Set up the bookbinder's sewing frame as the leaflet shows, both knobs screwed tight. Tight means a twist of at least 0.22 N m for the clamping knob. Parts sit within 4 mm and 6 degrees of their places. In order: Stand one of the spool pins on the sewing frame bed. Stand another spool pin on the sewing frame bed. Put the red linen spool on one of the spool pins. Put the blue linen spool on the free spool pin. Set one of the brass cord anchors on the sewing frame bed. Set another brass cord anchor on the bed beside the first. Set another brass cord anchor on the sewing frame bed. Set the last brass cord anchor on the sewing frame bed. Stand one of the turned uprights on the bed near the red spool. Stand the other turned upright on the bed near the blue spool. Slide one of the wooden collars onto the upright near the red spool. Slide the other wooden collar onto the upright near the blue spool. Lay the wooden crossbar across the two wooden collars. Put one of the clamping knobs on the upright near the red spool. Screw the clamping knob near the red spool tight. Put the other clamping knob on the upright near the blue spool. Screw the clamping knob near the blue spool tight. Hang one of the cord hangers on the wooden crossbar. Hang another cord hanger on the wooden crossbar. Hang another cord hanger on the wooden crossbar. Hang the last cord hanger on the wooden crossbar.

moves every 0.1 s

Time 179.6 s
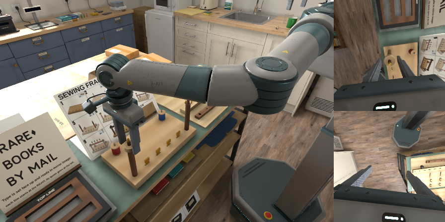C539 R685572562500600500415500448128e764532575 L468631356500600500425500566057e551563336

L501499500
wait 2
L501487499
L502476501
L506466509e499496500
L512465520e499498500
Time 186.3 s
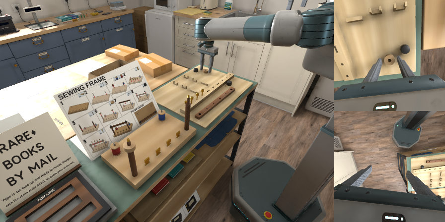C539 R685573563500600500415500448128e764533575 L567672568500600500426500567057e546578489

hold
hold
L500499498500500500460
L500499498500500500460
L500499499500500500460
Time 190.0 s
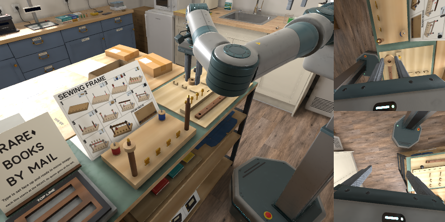C539 R685572562500600500415500448128e764533575 L526617433500600501425499566038e539562349

L485491444
L488501459
L493510475
L497511489
L500506496
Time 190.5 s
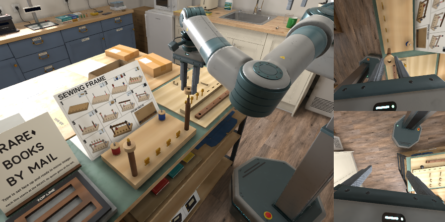C539 R685572562500600500415500448128e764533575 L521618416500600500425500566038e549566338

hold
hold
hold
L501499499501500500500
hold
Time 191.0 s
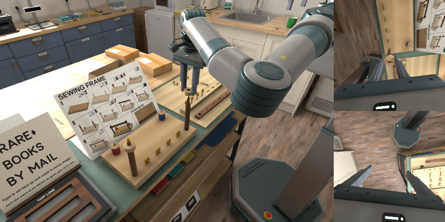C539 R685572562500600500415500448128e764533575 L521618416500600500425500566038e549566338

L501499500
hold
hold
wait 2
L503498500
hold
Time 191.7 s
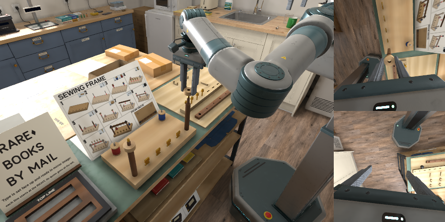C539 R685572562500600500415500448128e764533575 L521618416500600501425500566038e550566337

hold
hold
L502502500
L502506499
L502510499499500500500
L502512499
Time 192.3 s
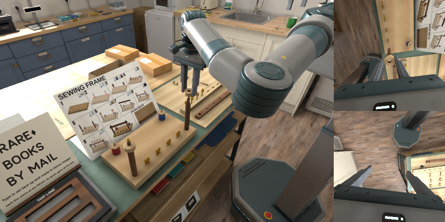C539 R685573562500600500415500448128e764533575 L521620416500600500425500566038e550566337

L501508499
L501504499
hold
hold
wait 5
L501500500
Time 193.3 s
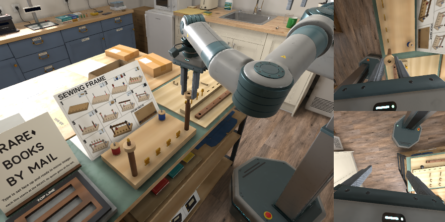C539 R685572562500600500415500448128e764533575 L521622416500600500425500566038e550566337

L501501500
L501502500
hold
L501502499
L501502499
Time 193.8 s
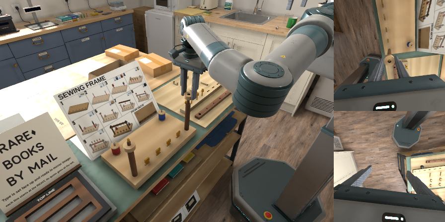C539 R685573562500600500415500448128e764533575 L521624416500600500425500566038e550566337

L501503499e500503500
L501503499e500503500
L501503500e499503501
L501503500
hold
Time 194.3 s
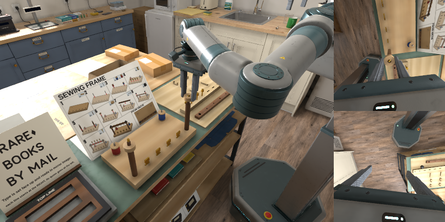C539 R685573562500600500415500448128e764533575 L521625416500600500425500566038e550567337

hold
hold
L502502499
L502506499
L502510499
L502512499
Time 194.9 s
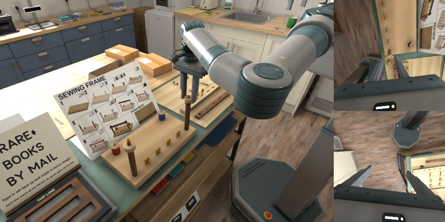C539 R685572562500600500415500448128e764533575 L521628416500600500425500566038e550567337

L501511500
L501508500500500500518
L501504500
hold
hold
hold
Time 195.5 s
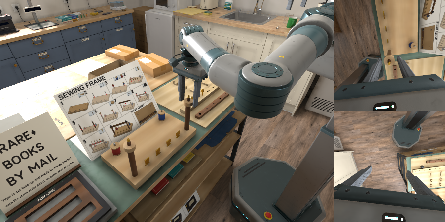C539 R685572562500600500415500448128e764533575 L521631416500600499425501566056e550566337

hold
L502488499
L503477501500500500503
L506467509e491501508
L511467519500500500494
L518485533500501500500
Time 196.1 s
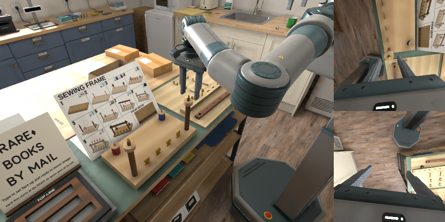C539 R685572562500600500415500448128e764532575 L523622419500600500425500566053e548566339

L525508543500501500500
L529526548
L529534549501501500497
L529538548501501500500
L530540547
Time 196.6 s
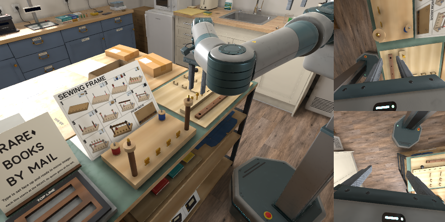C539 R685573562500600500415500448128e764532575 L533631439500600499426500567050e535561354

L531540546501501500500
L533540545501501500497
L536539544
L539539542501501500500
L542539539e476508572
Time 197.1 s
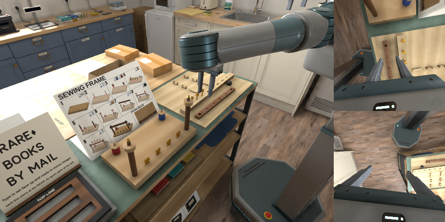C539 R685573562500600500415500448128e764532575 L547649458499600499427500568047e521560381

L543538536501501500497e481512573
L543535533501501500500e486514572
L541532529
L534525523
L525519516
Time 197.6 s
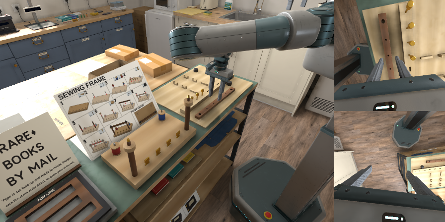C539 R685573562500600500415500448128e764532575 L565664472499600499427500569044e515567411

L515510509
hold
hold
hold
hold
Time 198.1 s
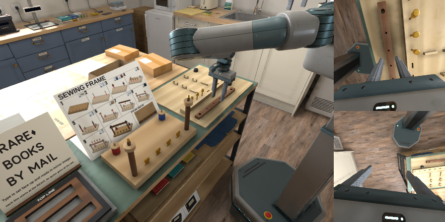C539 R685572562500600500415500448128e764532575 L568667474499600500427500569044e515569416

hold
hold
L500499499
L499500499
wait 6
L501506500500501500500
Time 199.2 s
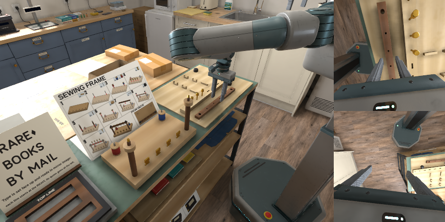C539 R685573562500600500415500448128e764532575 L568667474500600500427500569044e515569415

L501512500
L501516500
L500515500
hold
L501504499
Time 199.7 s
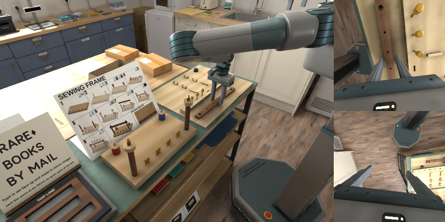C539 R685573562500600500415500448128e764532575 L568673475500600500428500569044e516572417

hold
L501500499500500499460
L501500499500500499460
L500499500500500500468
hold
hold
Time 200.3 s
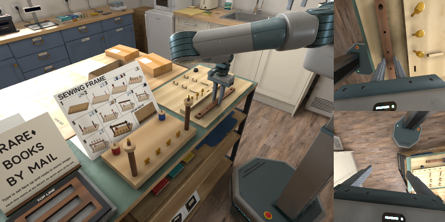C539 R685573562500600500415500448128e764532575 L568673475500600500428500569027e516572417

hold
L500488499
L498476498
L489462496e497475482
L479454493
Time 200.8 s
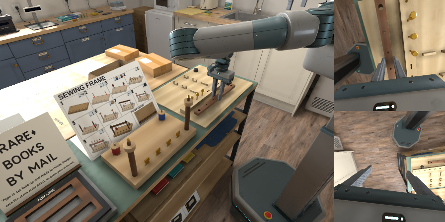C539 R685573562500600500415500448128e764532575 L566665474500600500428500569027e515569414

L467451490
L460451488
L457452483
L459451479
L464450472500499500500
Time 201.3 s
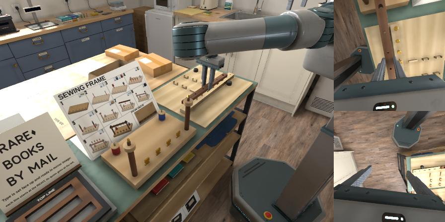C539 R685573562500600500415500448128e764532575 L549644468500600500428500569027e517558393

L469449467
L473449463
L475450461
L475454458
L473459455
